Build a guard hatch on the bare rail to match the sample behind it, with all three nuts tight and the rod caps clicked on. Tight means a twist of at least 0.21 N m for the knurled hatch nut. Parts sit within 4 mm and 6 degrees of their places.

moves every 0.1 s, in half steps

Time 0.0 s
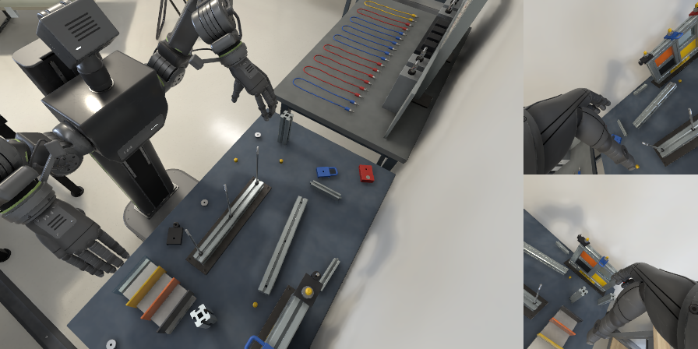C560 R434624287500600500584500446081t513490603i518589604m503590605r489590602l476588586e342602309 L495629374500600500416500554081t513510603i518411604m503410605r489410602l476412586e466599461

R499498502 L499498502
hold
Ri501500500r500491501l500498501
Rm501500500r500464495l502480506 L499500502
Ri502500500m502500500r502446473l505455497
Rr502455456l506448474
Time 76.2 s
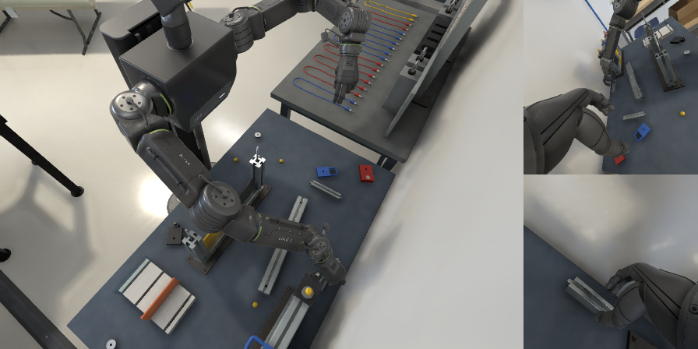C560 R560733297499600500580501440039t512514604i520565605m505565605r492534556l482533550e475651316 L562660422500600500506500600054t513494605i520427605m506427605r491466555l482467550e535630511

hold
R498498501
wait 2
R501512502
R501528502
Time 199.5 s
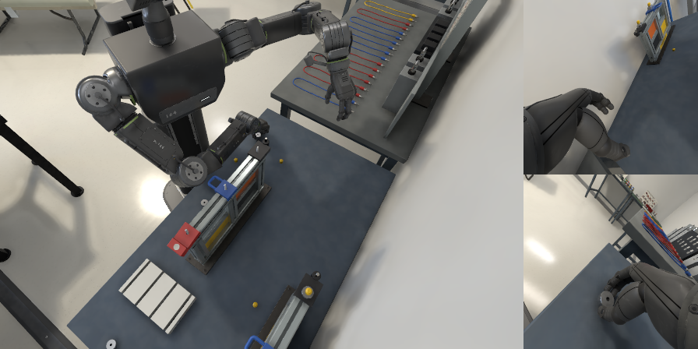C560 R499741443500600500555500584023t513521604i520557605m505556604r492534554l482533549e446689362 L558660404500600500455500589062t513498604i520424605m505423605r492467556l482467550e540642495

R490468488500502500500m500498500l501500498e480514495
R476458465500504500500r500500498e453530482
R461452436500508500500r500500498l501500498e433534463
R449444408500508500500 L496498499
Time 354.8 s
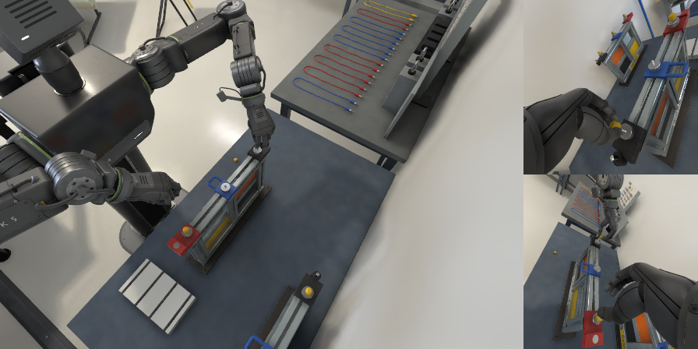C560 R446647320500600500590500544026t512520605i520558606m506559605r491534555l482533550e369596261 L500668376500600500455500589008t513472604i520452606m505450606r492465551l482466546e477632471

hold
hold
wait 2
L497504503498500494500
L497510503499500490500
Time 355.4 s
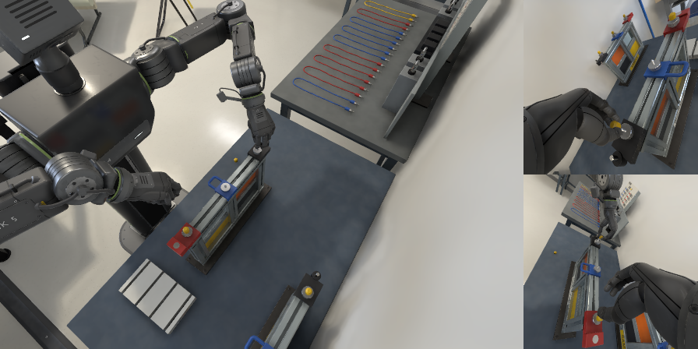C560 R446647320500600500590500544026t512520605i520558606m506559605r491534555l482533550e369596261 L500669377502600499455501589008t513472604i520452606m505450606r492465551l482466546e477632471

L497512503
L496510501
L498510501499502498500
L498508501
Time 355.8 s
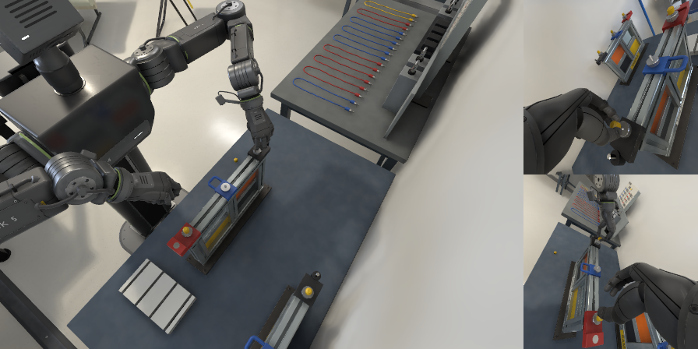C560 R446647320500600500590500544026t512520605i520558606m506559605r491534555l482533550e369596261 L500671377505600499455503589008t513472604i520452606m505450606r492465551l482466546e476633472

L498506501
hold
hold
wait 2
L498502501t501490497i499505498m500505498l500500499
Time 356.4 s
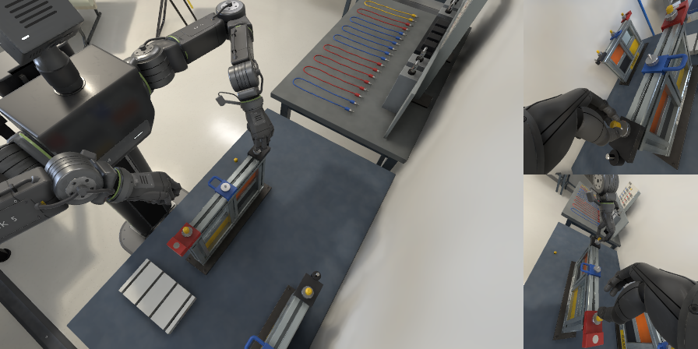C560 R446647320500600500590500544026t512520605i520558606m506559605r491534555l482533550e369596261 L500672377505600499455503589008t513472604i520452606m505450606r492465551l482466546e476633472

L498506501t501486495i499507497m500507497r499499498
L498510501l500500498
L498510501m499507497
L498510501t501487496r500499498l500499498
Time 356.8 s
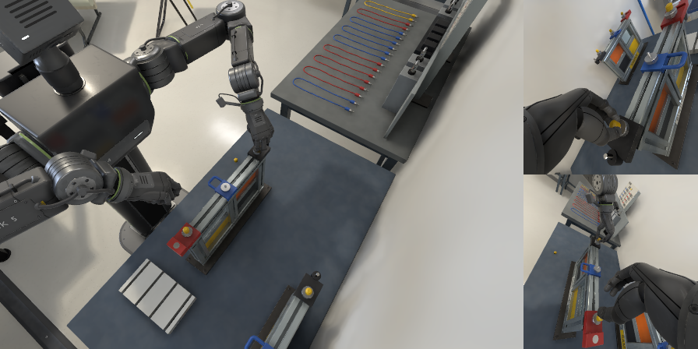C560 R446647320500600500590500544026t512520605i520558605m506559605r491534555l482533550e369596261 L500673377505600499455503589006t513471604i521453605m506451605r491464549l482466544e476633472

L498512501i498506498
L498512501
hold
L500502500
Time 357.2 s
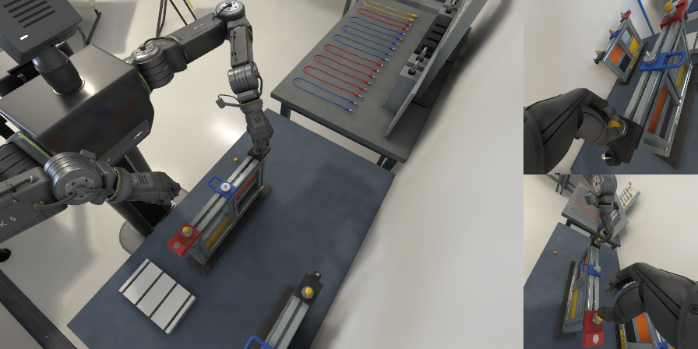C560 R446647320500600500590499544026t512520605i520558606m506559605r491534555l482533550e369596261 L499674377505600499455503589006t513471604i520453605m505452605r492464547l482465543e476633472

L500496500
L498492501
L498488501
L498488501
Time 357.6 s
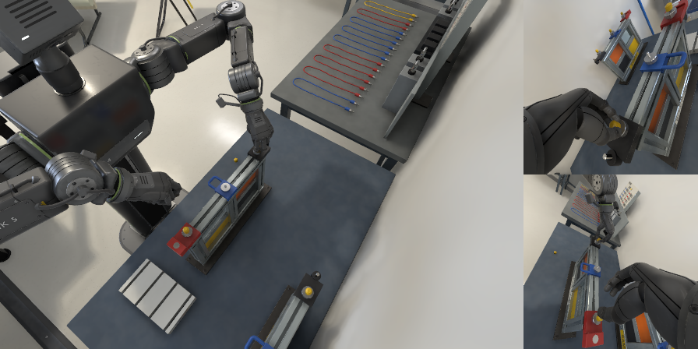C560 R446647320500600500590500544026t512520605i520558606m506559605r491534555l482533550e369596261 L499673377505600499455503589007t513471604i520453605m505451605r492464547l482465543e476633472

hold
hold
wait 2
Lt501493498i499504499m500503499
Lt500499500i499500500m500500501
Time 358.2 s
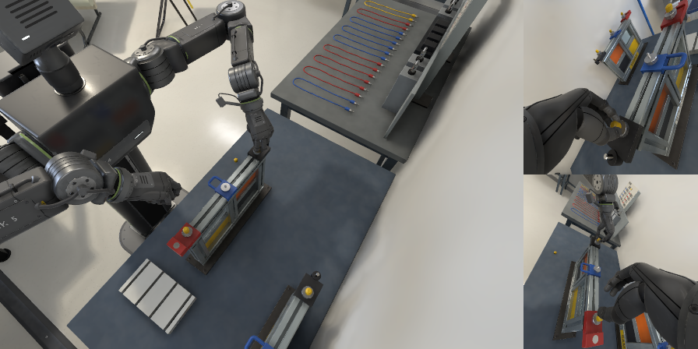C560 R446647320500600500590500544026t512520605i520558606m506559605r491534555l482533550e369596261 L499673377505600499455503590008t513472605i520452606m505451606r492464547l482465543e476633472

Lt500501500i500499500m500499500
Lt500501500i500499500m500498500
Lt500502499i500498499m500498499
Lt500502499i500497499m500497499
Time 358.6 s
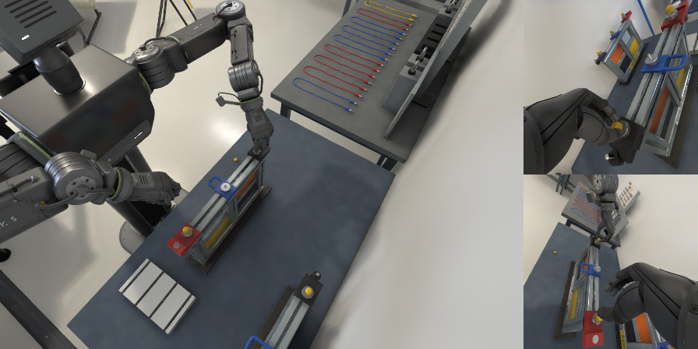C560 R446647320500600500590500544026t512520605i520558606m506559605r491534555l482533550e369596261 L500672377505600499455503589012t513474605i520450606m505449606r492464547l482465543e476633472

Lt500507499i500491499m500493499r500502502l500500501
Lt500505500i500492500r500501503l500502505
Lr500502505l500501504
Lr500500504l500501502
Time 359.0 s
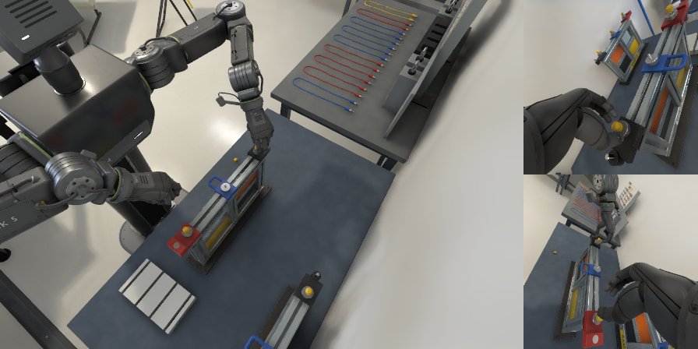C560 R446647320500600500590500544026t512520605i520558606m506559605r491534555l482533550e369596261 L500672377505600499455503589024t513479604i520443605m505443605r492465550l482466546e476633472

L496488501r500500502l501501502
L497470503r500500502l501501502
L489462511500510500500
L477466527498526501500r500500502
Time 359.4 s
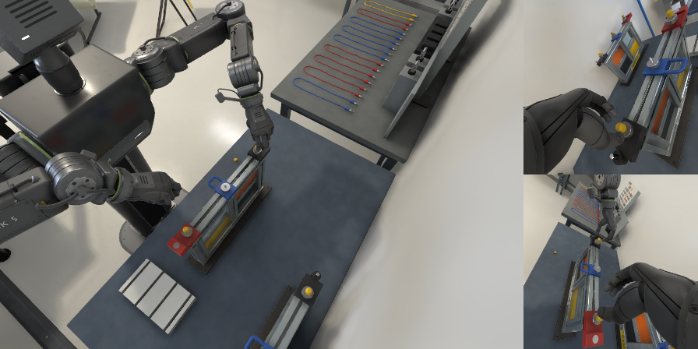C560 R446647320500600500590500544026t512520605i520558606m506559605r491534555l482533550e369596261 L499669377505600499456503590025t513480604i520442605m505442605r492465553l482468548e475632473

L462486544499546502500l500500501
L447510554499562504500r500500501
L440540559501570504500l500500501
L440572559503570503500r500501501
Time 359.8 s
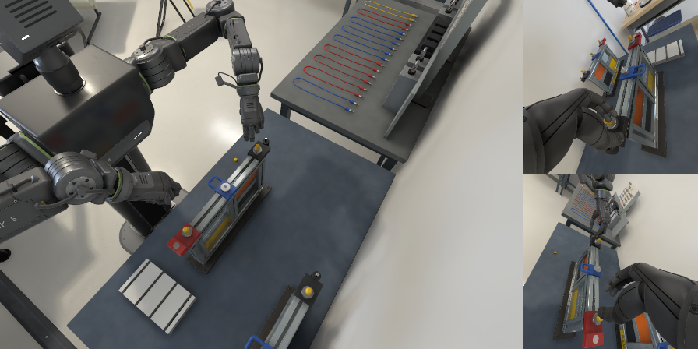C560 R446647320500600500590500544026t512520605i520558606m506559605r491534555l482533550e369596261 L491669386503600498489503599025t513480604i520442605m505442605r492466555l482468550e466636480

L445602557503560503500e449520527
L453620555503546503500e455518523
L463630552502532501500e463514517
L469632552502522501500e474508510
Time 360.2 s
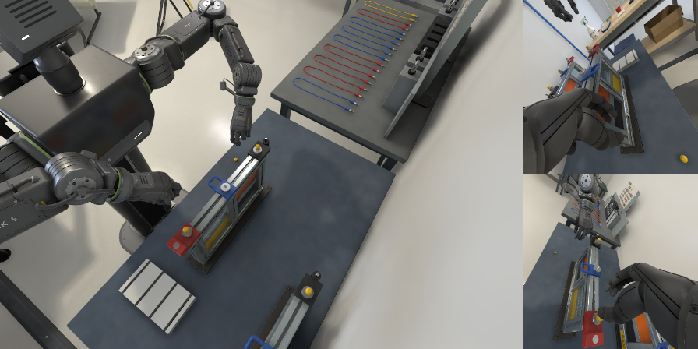C560 R446647320500600500590500544026t512520605i520558606m506559605r491534555l482533550e369596261 L483689396501600498520502598025t513480604i520442605m505442605r492466556l482468550e457639485

L475634551502516501500e485504506
L479634550502512501500
L482634547504510499500
L483630544504508499500e537494483
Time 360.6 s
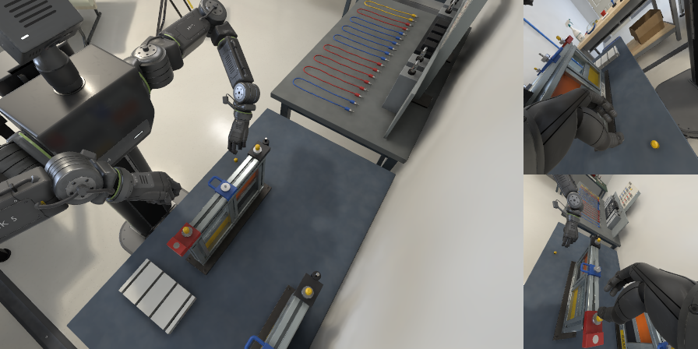C560 R446647320500600500590500544026t512520605i520558605m506559605r491534555l482533550e369596261 L479714405500600499529501596025t513480604i520442605m505442605r492466556l482468550e456639485

L487612537e547496476
L491588526e545498477
L494558514
L495528505
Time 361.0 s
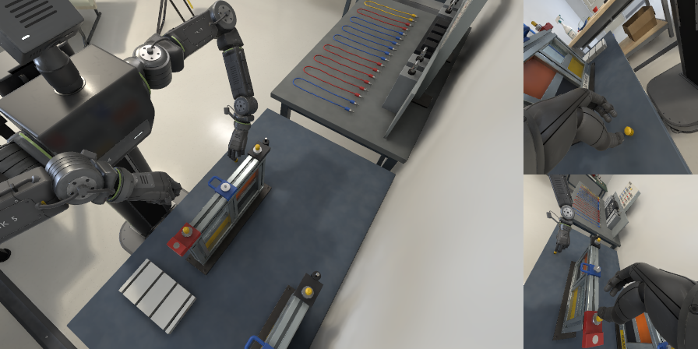C560 R446647320500600500590500544026t512520605i520558606m506559605r491534555l482533550e369596261 L477732410500600500531500595025t513480604i520442605m505442605r492466556l482468550e464639481

hold
hold
hold
hold
L500498500500502500500
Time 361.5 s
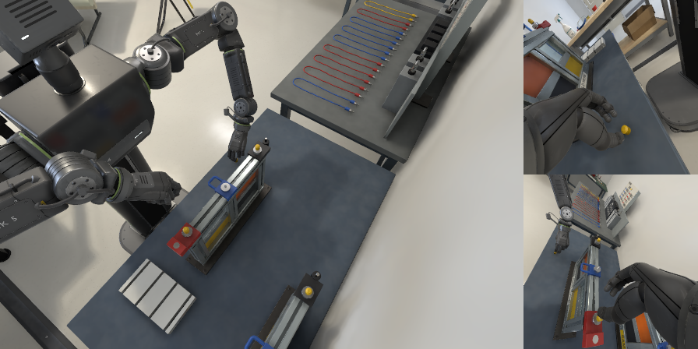C560 R446647320500600500590500544026t512520605i520558605m506559605r491534555l482533550e369596261 L477733410500600500531500595025t513480604i520442605m505442605r492466556l482468550e465639481

hold
hold
hold
L496508499
L496518499
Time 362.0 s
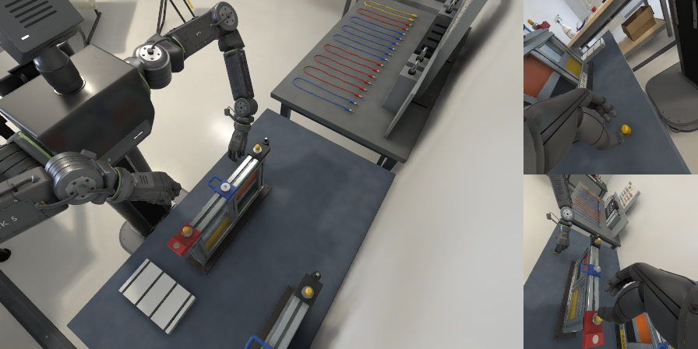C560 R446647320500600500590500544026t512520605i520558606m506559605r491534555l482533550e369596261 L477733410500600500532500595025t513480604i520442605m505442605r492466556l482468550e465639480

L497528497
L499530498
L498532499
L496530501
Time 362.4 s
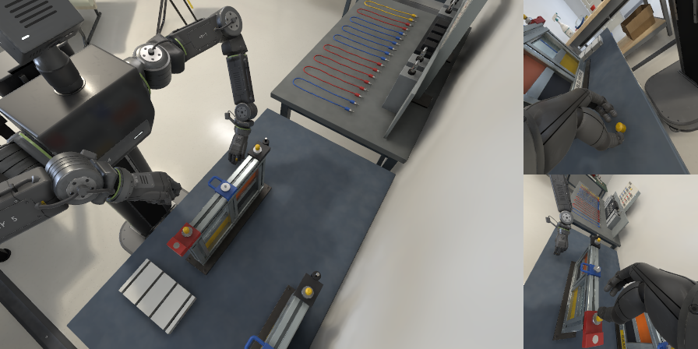C560 R446647320500600500590500544026t512520605i520558606m506559605r491534555l482533550e369596261 L477739410500600500532500595025t513480604i520442605m505442605r492466556l482468550e469641478

L498520501
hold
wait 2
Lt500498500i500502500m500502500
Lt500496500i500504500m500505500
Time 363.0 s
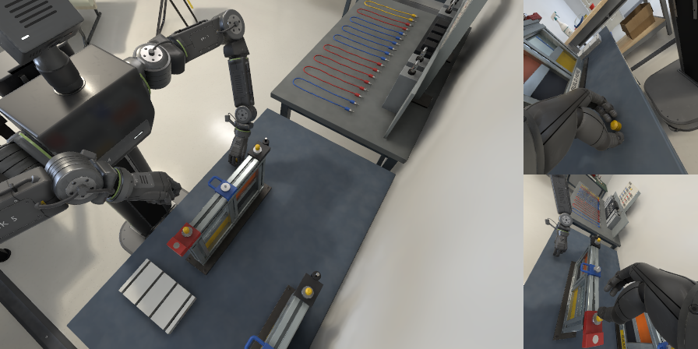C560 R446647320500600500590500544026t512520605i520558606m506559605r491534555l482533550e369596261 L477742410500600500532500595025t513479604i520442605m505442605r492466556l482468550e471642476

Lt500496500i500504500
Lt500496500i500504500m500505500
Lt500497500i500504500m500505500
Lt500497500i500504500m501505500
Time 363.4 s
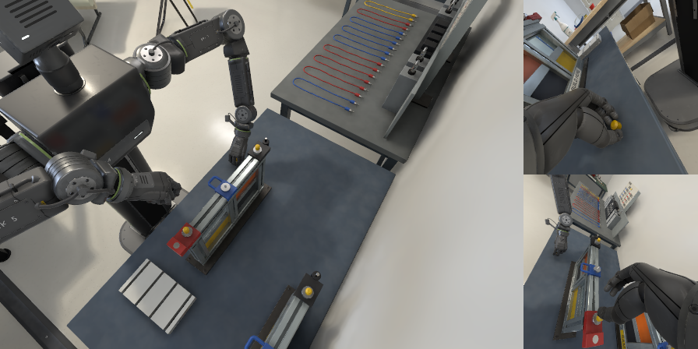C560 R446647320500600500590500544026t512520605i520558605m506559605r491534555l482533550e369596261 L477742410500600500532500595015t513475604i520447605m505448605r492466556l482468550e471642476

Lt500497500i500505500m501505500
Lt500496500i500505500m500505500
Lt500501500i500505500m499500500
Lt500498499i500501499m500502499
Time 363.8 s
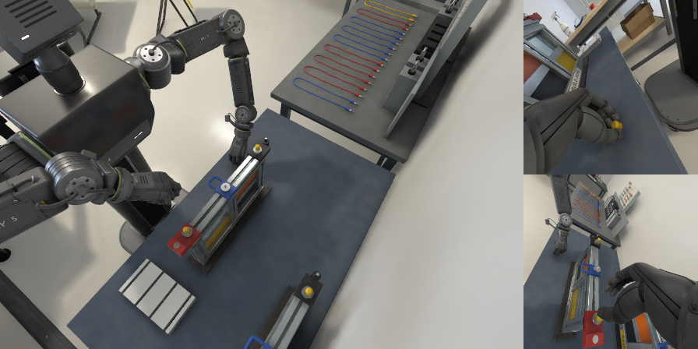C560 R446647320500600500590500544026t512520605i520558606m506559605r491534555l482533550e369596261 L477742410500600500532500595010t513474605i520451606m505452606r492466556l482468550e471642476

Lt500494498i499501499m500503498r500500498l500499499
Li499500499l501500498
L498496499r500500497
L498480499t500495499i500502499l500500498
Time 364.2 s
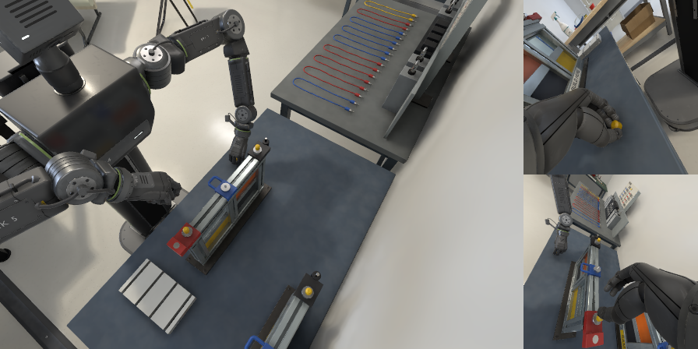C560 R446647320500600500590500544026t512520605i520558606m506559605r491534555l482533550e369596261 L477742410500600500532500595009t513473604i520450605m505452605r492466554l482467548e471642476

L498458499r500500498
L498424492r500499498
L497396482500502500500
L495374468500506500500
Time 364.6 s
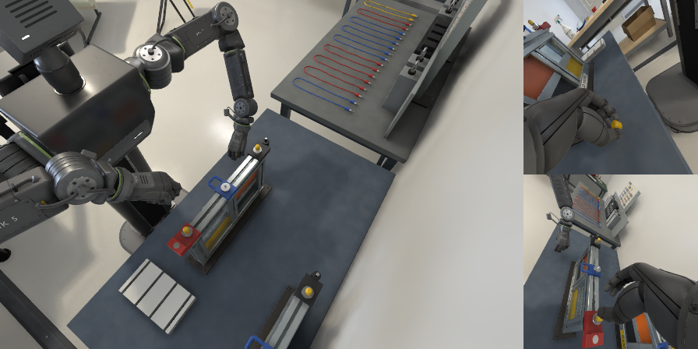C560 R446647320500600500590500544026t512520605i520558606m506559605r491534555l482533550e369596261 L477730409500600500532500595009t513473604i520451605m505452605r492466551l482467547e464638481

L496364455500508500500l500499499
L496362443500510500500
L496364433500508500500r500500499
L497370422500506500500
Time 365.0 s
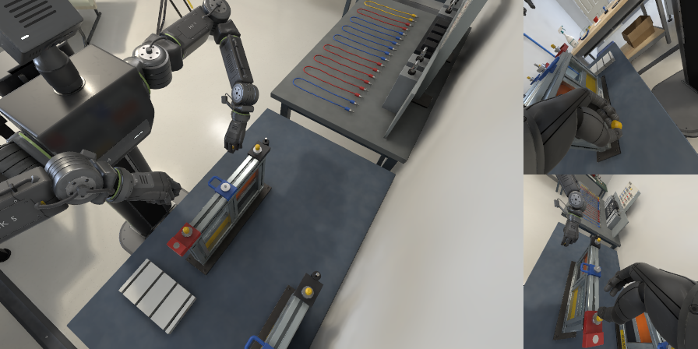C560 R446647320500600500590500544026t512520605i520558606m506559605r491534555l482533550e369596261 L477705399501600500537499593009t513473604i520451605m505452605r492465551l482466546e460636483

L497374416
L499378407499498502500
L501384400499492502500
L505392391499482502500
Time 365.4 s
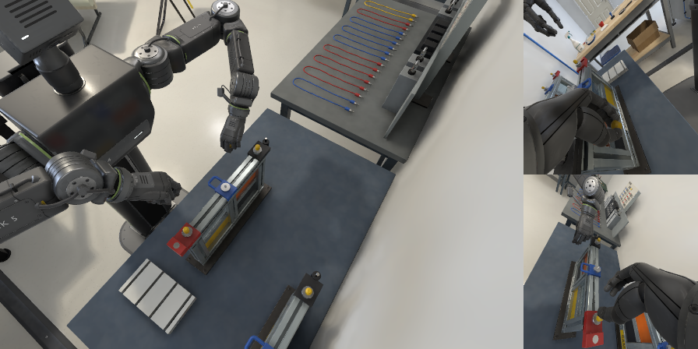C560 R446647320500600500590500544026t512520605i520558605m506559605r491534555l482533550e369596261 L477684383500600501536499593009t513473604i520451605m505452605r492466550l482466546e472636476

L506402382498470501500
L507416371498456501500
L506432365498444501500e584458379
L497454370498438501500e573458376
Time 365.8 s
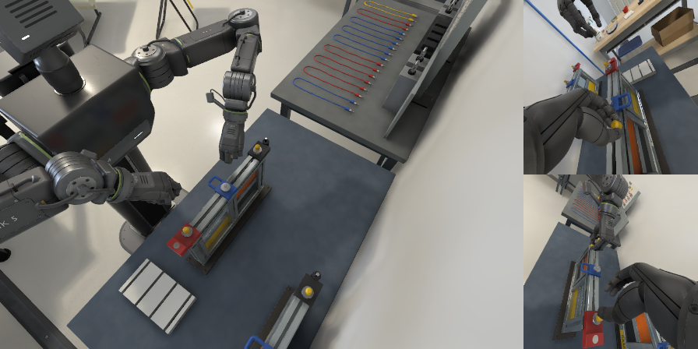C560 R446647320500600500590500544026t512520605i520558606m506559605r491534555l482533550e369596261 L479668361499600501512499599009t513473604i520451605m505452605r492466550l482466546e489631457

L488474385498440499500
L484500415498454499500
L487518447496470499500t501494499i499502500
L491520476
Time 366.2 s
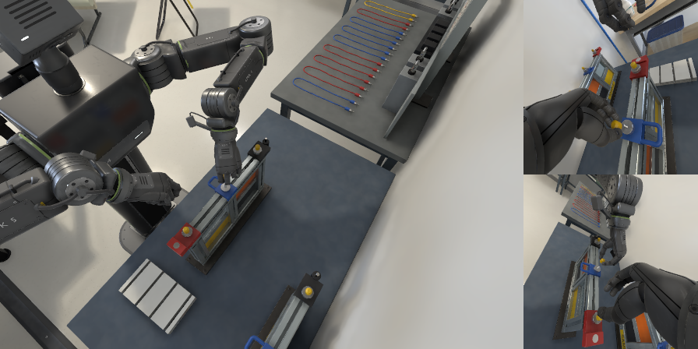C560 R446647320500600500590500544026t512520605i520558606m506559605r491534555l482533550e369596261 L478667345499600501482499598009t513473604i520451605m505452605r492466550l482466546e497626439

L496512493498494499500
hold
L498500501
hold
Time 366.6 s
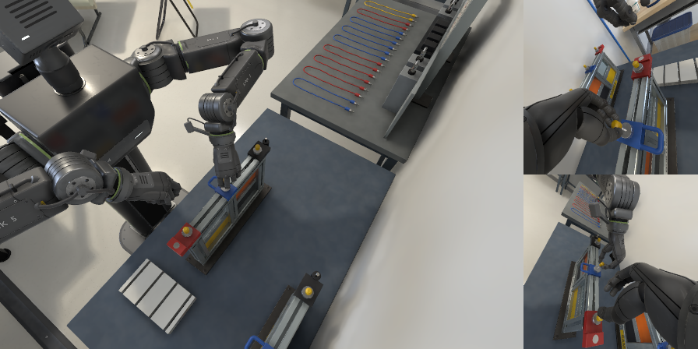C560 R446647320500600500590500544026t512520605i520558606m506559605r491534555l482533550e369596261 L478668344500600500479500598009t514473605i520450605m505452605r492466550l482466546e497627438

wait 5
L499500502
hold
hold
L499500502
hold
hold
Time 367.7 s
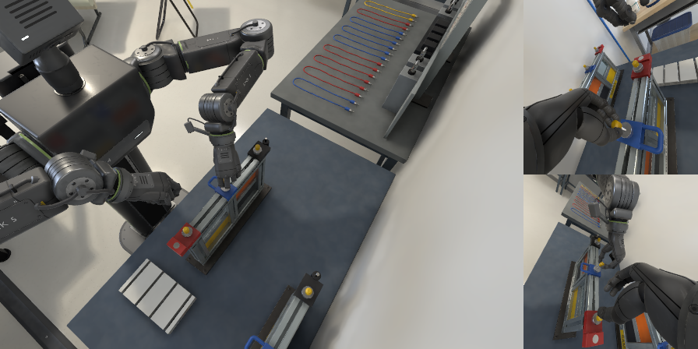C560 R446647320500600500590500544026t512520605i520558606m506559605r491534555l482533550e369596261 L478668344500600500480500598009t514473605i520450605m505452605r492466550l482466546e497627438

L500504500504500505500
L502508499505500511500
L502510499t499495498
L500510500
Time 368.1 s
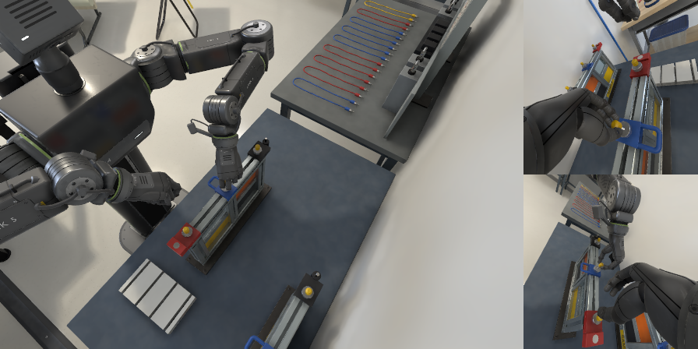C560 R446647320500600500590500544026t512520605i520558606m506559605r491534555l482533550e369596261 L478670344495600502480497598009t513473604i520450605m505452605r492466550l482466546e497628438

L498510501
L498510501
hold
hold
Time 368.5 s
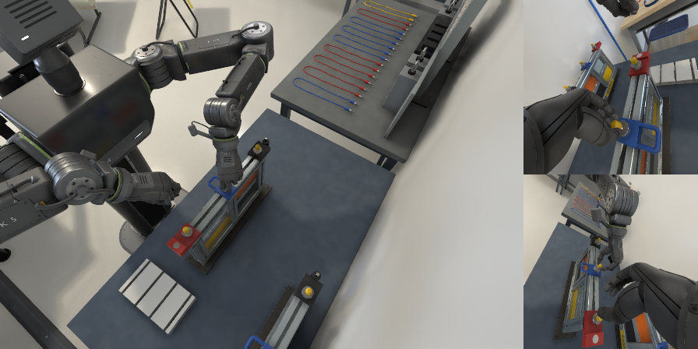C560 R446647320500600500590500544026t512520605i520558606m506559605r491534555l482533550e369596261 L478672343495600502480497598009t513473604i520450605m505452605r492466550l482466546e497629438

L499500502
hold
hold
hold
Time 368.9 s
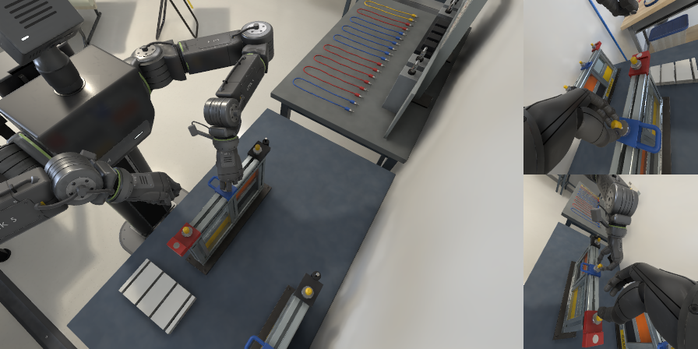C560 R446647320500600500590500544026t512520605i520558606m506559605r491534555l482533550e369596261 L478672344495600502480497598009t513473604i520450605m505452605r492466550l482466546e497629438

L498502501t501491498i500505499m500504499l501500499
L498506501t501487496i499507498m499506498r500499498l501500498
L498510501
L498512501t501487496m499507497
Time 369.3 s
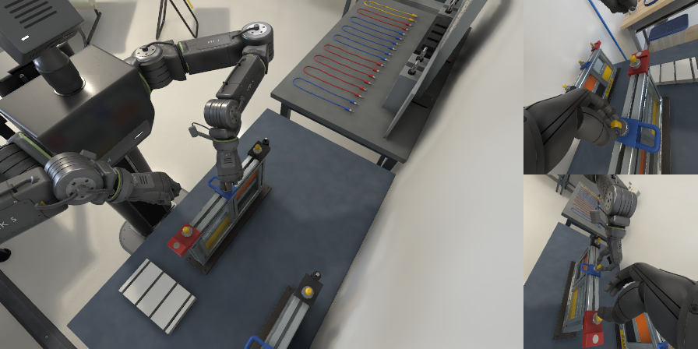C560 R446647320500600500590500544026t512520605i520558606m506559605r491534555l482533550e369596261 L478673344495600502480497598007t513472604i520451606m505453605r492465549l482466544e497629438

L498512501t501491497i499505498m500504498r500499498l500499499
L498512501t501490497
L499512502t501489497i499505498m500504499l500499499
Lt501487496i499506498m500504499
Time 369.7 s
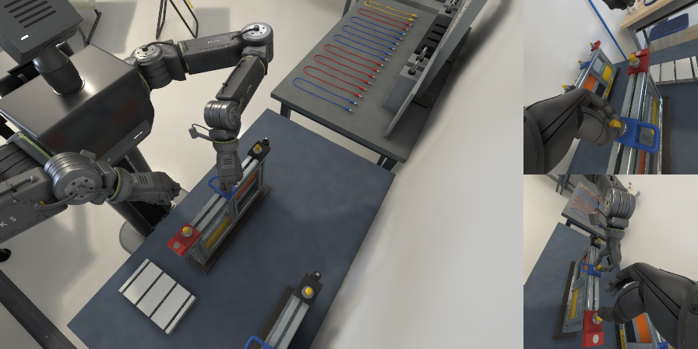C560 R446647320500600500590499544026t512520605i520558606m506559605r491534555l482533550e369596261 L478674344495600502480497598006t513472604i520452605m505454605r492464547l482465543e498630438

L499502502
L498496501502500501500
L498492501
L498488501m500505498
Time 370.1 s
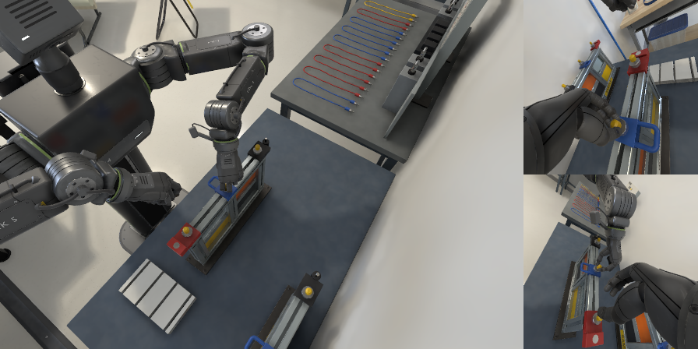C560 R446647320500600500590500544026t512520605i520558606m506559605r491534555l482533550e369596261 L478673344494600503480496598006t513471604i521451605m505454605r492464547l482465543e498630437

L498488501t500489497m500504498
Lt500491497i498506498
Lt500489497
Lt501488496i498507497m500505497
Lt501487496i498508497m500506497
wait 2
Lt500493498i499504499m500503499
Lt500500499i501500500m499500500
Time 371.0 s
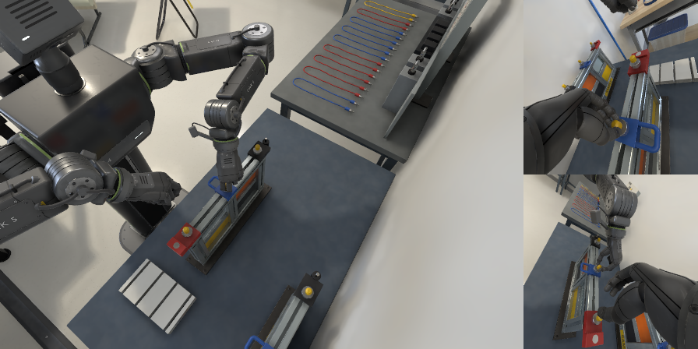C560 R446647320500600500590500544026t512520605i520558606m506559605r491534555l482533550e369596261 L478673344494600503480496598008t513472605i520450606m505453606r492464547l482465543e498629437

Lt500501500i500499500m500499500
Lt500502500i500499500m500498500
Lt500502500i499498500m500498500
Lt500502500i500497500m500497500
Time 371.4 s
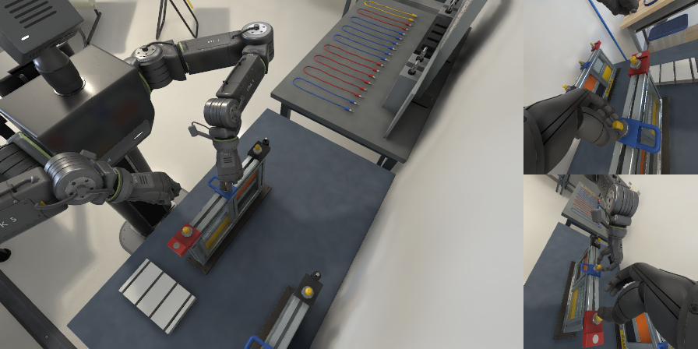C560 R446647320500600500590500544026t512520605i520558606m506559605r491534555l482533550e369596261 L478672343495600503480496598012t513475604i520448606m504451606r492464547l482465543e498629437

Lt500507500i500492499m500489499r500500501l500501501
Lt500512500i500487499m500485499r500502505l500502504
Lt500514500i500486500m501484499r500501504l500501503
Lt500510500l500501502
